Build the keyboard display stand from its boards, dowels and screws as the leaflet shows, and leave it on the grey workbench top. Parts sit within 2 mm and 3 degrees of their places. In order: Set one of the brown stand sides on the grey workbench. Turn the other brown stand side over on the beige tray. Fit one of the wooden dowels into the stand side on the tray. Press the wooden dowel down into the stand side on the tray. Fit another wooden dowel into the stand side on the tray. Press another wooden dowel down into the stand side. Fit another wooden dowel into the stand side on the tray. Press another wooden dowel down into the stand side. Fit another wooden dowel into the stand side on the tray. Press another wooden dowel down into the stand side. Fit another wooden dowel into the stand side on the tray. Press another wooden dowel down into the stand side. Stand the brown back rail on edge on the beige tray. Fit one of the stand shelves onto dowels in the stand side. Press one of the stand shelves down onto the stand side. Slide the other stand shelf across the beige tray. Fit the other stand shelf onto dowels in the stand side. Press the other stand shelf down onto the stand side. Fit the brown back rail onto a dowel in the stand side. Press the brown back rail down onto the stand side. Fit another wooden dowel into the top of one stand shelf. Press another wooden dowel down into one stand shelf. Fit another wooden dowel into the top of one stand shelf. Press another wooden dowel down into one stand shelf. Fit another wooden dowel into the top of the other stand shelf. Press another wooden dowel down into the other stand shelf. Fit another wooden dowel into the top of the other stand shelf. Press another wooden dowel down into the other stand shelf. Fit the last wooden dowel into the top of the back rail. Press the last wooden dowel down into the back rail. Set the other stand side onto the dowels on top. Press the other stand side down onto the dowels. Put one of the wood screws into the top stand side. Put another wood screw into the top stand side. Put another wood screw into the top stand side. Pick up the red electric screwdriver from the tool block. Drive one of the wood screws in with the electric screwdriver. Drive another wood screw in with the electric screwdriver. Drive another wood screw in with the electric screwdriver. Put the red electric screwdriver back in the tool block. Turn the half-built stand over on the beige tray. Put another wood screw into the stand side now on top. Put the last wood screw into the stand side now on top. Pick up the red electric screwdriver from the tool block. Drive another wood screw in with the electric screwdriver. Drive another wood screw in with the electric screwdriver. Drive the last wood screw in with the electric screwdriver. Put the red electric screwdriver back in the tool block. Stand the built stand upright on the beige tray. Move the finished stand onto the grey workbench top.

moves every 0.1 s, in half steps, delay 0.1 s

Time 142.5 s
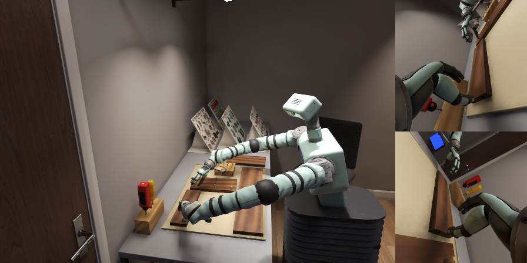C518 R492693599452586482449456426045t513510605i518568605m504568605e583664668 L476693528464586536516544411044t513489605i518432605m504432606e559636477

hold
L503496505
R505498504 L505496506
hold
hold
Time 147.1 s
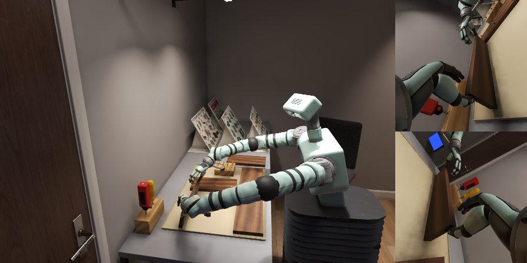C518 R490687594453586482449457426045t511511604i518568605m504568605e580660664 L475687529464586536516543411045t512489604i518432605m504432606e559632477

hold
R497498497t505510499 L498498506t506492500
R492498498t506510499 L493498508
R492500500 L493500510
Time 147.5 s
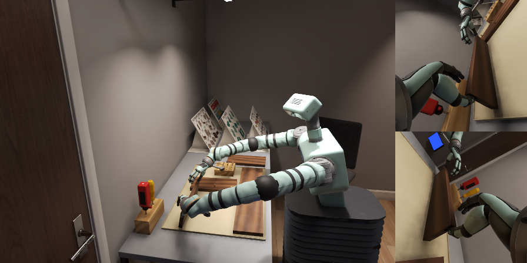C518 R489687594453586482449457426045t512511604i518568605m504568605e579660664 L474687529464586536516543411045t512490604i518432605m504432606e559633479

R492500500 L493500508
R490498497t506509499 L491500508
R492498498 L493500508
R497498497 L498498508
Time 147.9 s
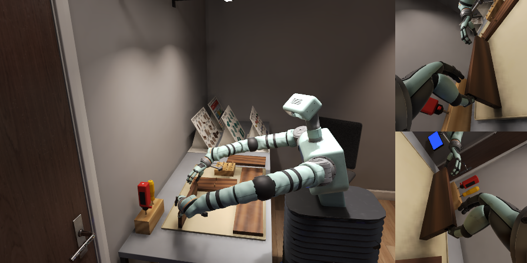C518 R486687595453586482449457426044t512511604i518568605m504568605e579660662 L472687529464586536516543411045t512490604i518432605m504432606e557634481

L502498507t506492500
Rt506509500
hold
Rt507509500
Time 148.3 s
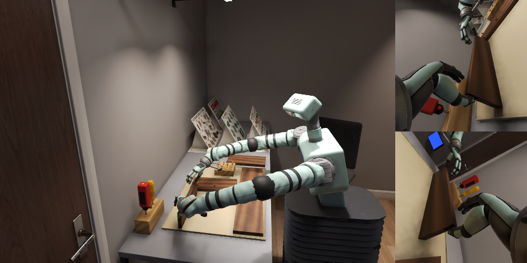C518 R486687595453586482449457426045t512510604i518568605m504568605e579660662 L472687529464586536516543411045t513490604i518432605m504432606e557634481

hold
hold
hold
hold
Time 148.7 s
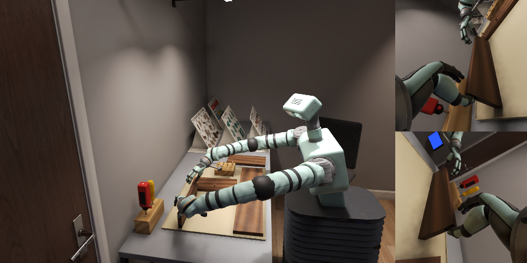C518 R486687595452586482449457426045t512510605i518568605m504568605e579660662 L472687529464586535516543411045t513490605i518432605m504432606e557634481

R505498504 L502498501
R505498510 L500498492
R506498514 L499498489
R506496514 L499496489
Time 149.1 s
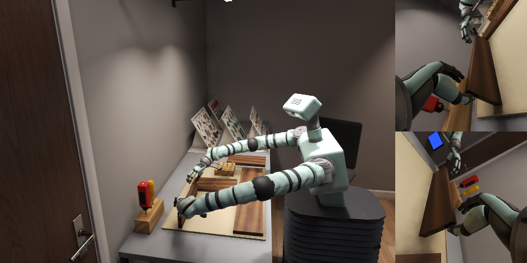C518 R486687597453586482449456426040t516515605i518568605m504568605e579660662 L471687528464586536516544411041t516486605i518432605m504432606e557635481

R496494513t502502499 L490496493t501498500
R481496515t499499500 L478496498t497503500
R470498516t495494500 L468498503t496506500
R465496515t495493501 L463498506t496506500
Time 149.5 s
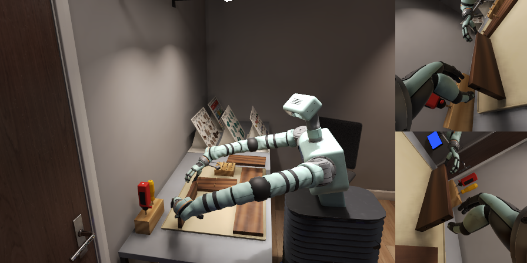C518 R483687600453586482449456426038t518518604i518568605m504568605e579660662 L467687526464586536516544412039t516484604i518432605m504432606e554638485

R468496511t496494500 L473496507t497505500e470574612
R485498508 Le484554579
hold
L512494503
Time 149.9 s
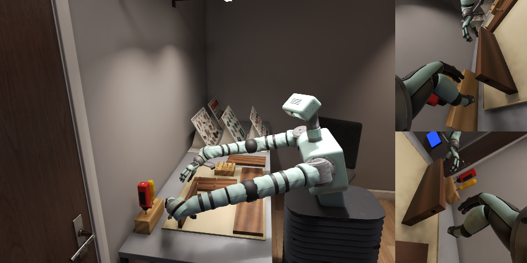C518 R477688602453586481449456426044t513511604i518568605m504568605e576660655 L461688527464586536516544412045t513489604i518432605m504432606e549649503

R506494500
hold
Le500498494
hold
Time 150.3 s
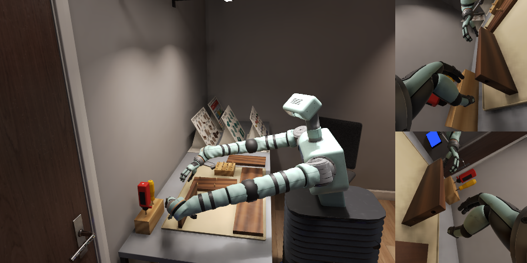C518 R477687602452586482449456426045t513511604i518568605m504568605e576660655 L461688527464586536516544412045t513490604i518432605m504432606e549650504

hold
hold
R508478500 L518480503500500500500
R513460499 L528466504
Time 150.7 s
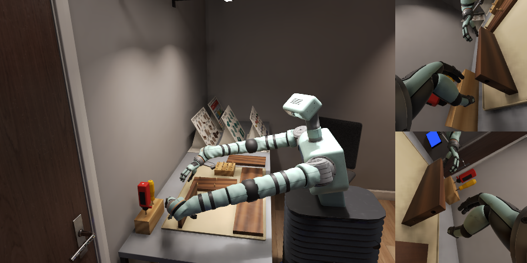C518 R477686602453586482449456426045t513511604i518568605m504568605e576659656 L462687527464586536516544412045t513490604i518432605m504432606e550645497

R521450493500500500500 L537458500e521438435
R529452487499500498500 L538462498
R550462471494504492500 L548472499
R573472455491508487500 L561480499
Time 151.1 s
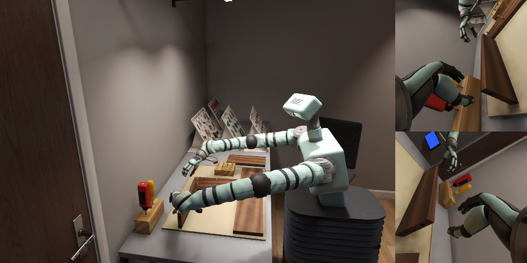C518 R482677599454587481448456427045t513511604i518568605m504568605e577655660 L468680527464586536516544412045t513490604i518432605m504432606e555634485

R588484448492508485500 L570482497
R596496449494510486500 L574484496
R597506453494512484500 L573484498
R596512455494512484500 L571486498
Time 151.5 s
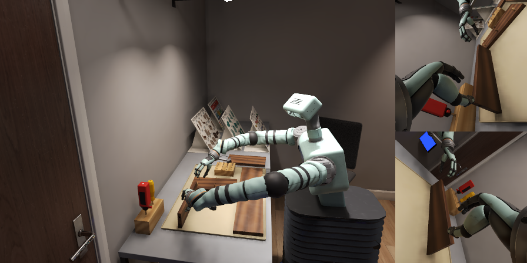C518 R504676587462590480436459435045t513511604i518568605m504568605e580653669 L485677526463586536516544412045t513490604i518432605m504432606e568624468

R596516457494510486500 L570486497
R595518459494510486500 L566486496
R595518459493510488500 L542490498
R596518457491510489500e503532488
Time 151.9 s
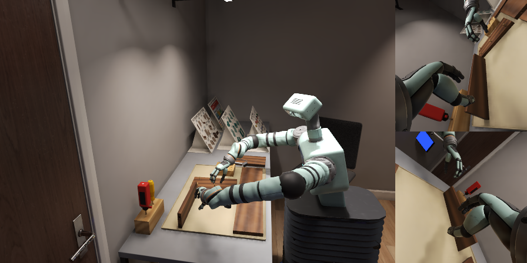C518 R522679578469593479428462442045t513511604i518568605m504568605e582658669 L497675525463586536516544412045t513490604i518432605m504432606e576621461

R595518459489508488500
R595516459486506490500
R596512457484506491500
R596510455483506493500
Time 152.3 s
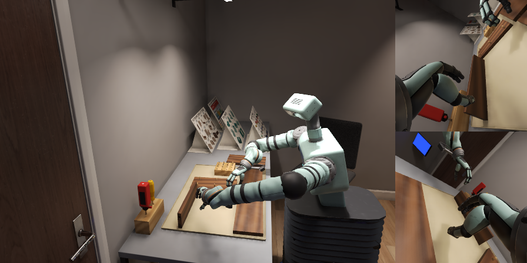C518 R543684569474592471422462450045t513511604i518568605m504568605e583667666 L497675525464586536516544412045t513490604i518432605m504432606e577621461

R594504454478504498500
R586500456475502501500e521562464
R553498474485502500500
hold
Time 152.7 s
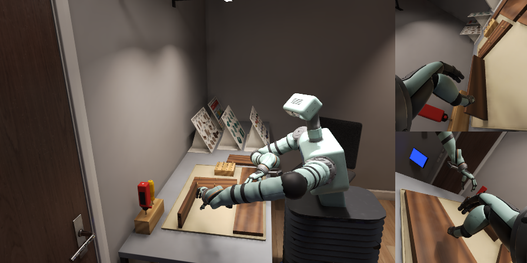C518 R562685559474587458420456459045t513511604i518568605m504568605e587681658 L497675525464586536516544412045t513490604i518432605m504432606e577621461

hold
hold
hold
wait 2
L502494501
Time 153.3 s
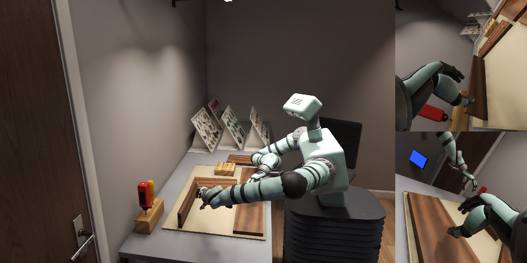C518 R563685558474587457419456460045t513511604i518568605m504568605e587682657 L497675525464586536516544412045t513490604i518432605m504432606e577621461

hold
L504496501
hold
hold
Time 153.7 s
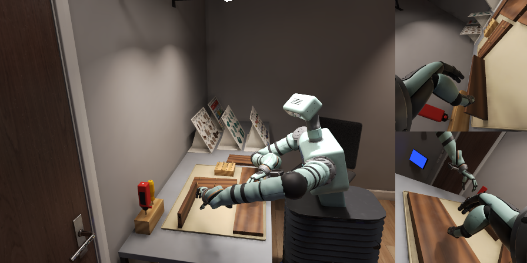C518 R563685558474587457419456460045t513511604i518568605m504568605e587682657 L497675525464586536516544412045t513490604i518432605m504432606e577621461

R504490501e514512496 L504490501
R504476499499500502500e538526484 L504472501e500492500
R506458500e555520476 L506454502501500502500e504484499
R506448502499500502500e558506473 L506444500e504476499
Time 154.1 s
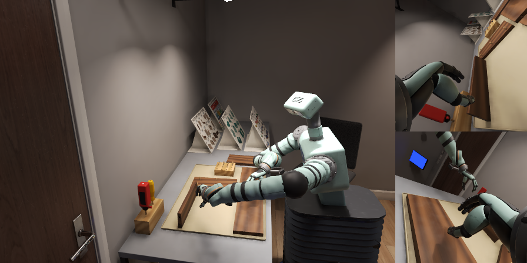C518 R563681558474587457420456460045t513511604i518568605m504568605e591685655 L497671525464586536516544412045t513490604i518432605m504432606e578620460

R504446501e552496471 L504442501e501474502
R502452501e545488473 L501454502e499478504
R499460502e542484479 L499462502e498480506
R499468502e543486479 L499470502498500499500e498482506
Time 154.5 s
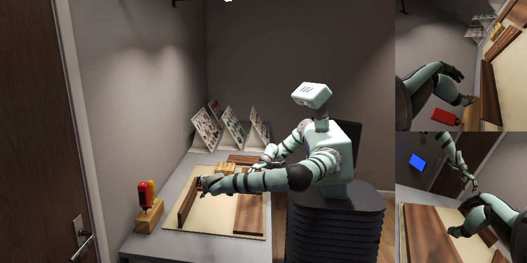C518 R563669558474586457420456459045t513511604i518568605m504568605e604683647 L498659525463585537516545412045t513490604i518432605m504432606e580613460

R501482502e547492480 Le496492507
R501496502499500498500e534504485 L501496502
L501500502500500500500
hold
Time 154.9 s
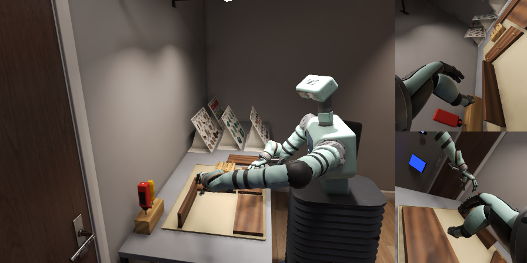C518 R563667558475587457420456460045t513511604i518568605m504568605e611683644 L498657525464586537516544412045t513490604i518432605m504432606e580611461

hold
hold
L506492502
L502490507502498501500
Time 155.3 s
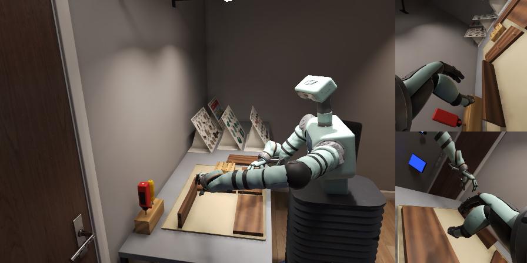C518 R563667558475587457420456460045t513511604i518568605m504568605e611683644 L497657525464586537516544412045t513490604i518432605m504432606e580611461

L496486513507496504500
L489482522512496508500
L483476529516494511500e490512507
L478472533518488511500e487508511
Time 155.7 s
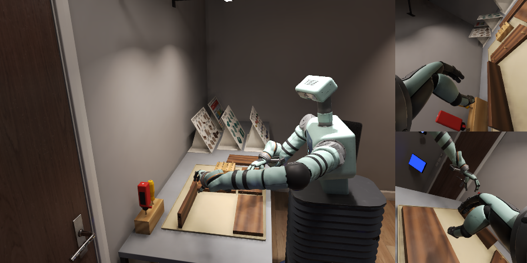C518 R563667558475587457420456460045t513511604i518568605m504568605e611683644 L495655528460582541516551415045t513490604i518432605m504432606e579613461

L473470536519484512500e486508513
L472470533522480511500e483512514
L468478530521476508500e485512515
L467490528516472503500e483518516
